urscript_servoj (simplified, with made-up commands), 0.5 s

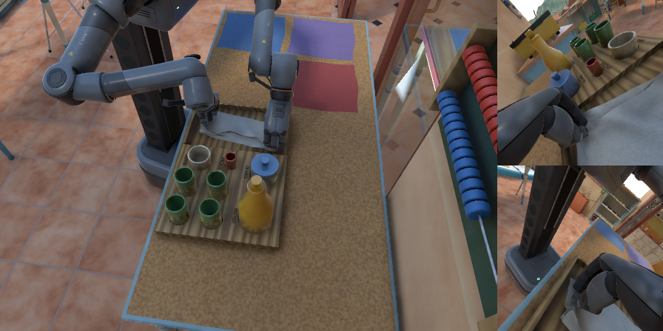R joints -19 62 10 133 99 -92 -75, 319 -299 27, 0 -3 -100, -29 96 -3, 5, tips 17 36 124, 24 58 124, 6 58 124, -13 40 67. L joints 86 -7 -84 50 90 -43 -4, 539 -302 29, -1 4 -100, -26 96 4, 1, tips 17 -38 123, 24 -56 124, 6 -55 124, -13 -40 65. Torso joints 598. Base. Camera 736 -952 836, -22 54 -81, 92 39 0
right: servoj([-0.3366, 1.0797, 0.1746, 2.3134, 1.7248, -1.6063, -1.3122])
right: rq_move(241)
right: set_thumb([0.017, 0.036, 0.124])
right: set_index([0.024, 0.058, 0.124])
right: set_middle([0.006, 0.058, 0.124])
right: set_ring([-0.013, 0.040, 0.067])
left: servoj([1.5069, -0.1137, -1.4599, 0.8644, 1.5664, -0.7437, -0.0648])
left: rq_move(254)
left: set_thumb([0.017, -0.038, 0.123])
left: set_index([0.024, -0.056, 0.124])
left: set_middle([0.006, -0.055, 0.124])
left: set_ring([-0.013, -0.040, 0.065])
set_torso([0.598])
set_base([0.000, 0.000, 0.0000])

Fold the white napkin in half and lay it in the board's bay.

right: servoj([-0.3340, 1.0798, 0.1677, 2.3079, 1.7209, -1.6054, -1.3140])
right: rq_move(238)
right: set_thumb([0.016, 0.036, 0.124])
right: set_middle([0.006, 0.060, 0.126])
left: servoj([1.5006, -0.1101, -1.4646, 0.8713, 1.5609, -0.7387, -0.0603])
left: rq_move(255)
set_base([0.000, 0.000, -0.0002])
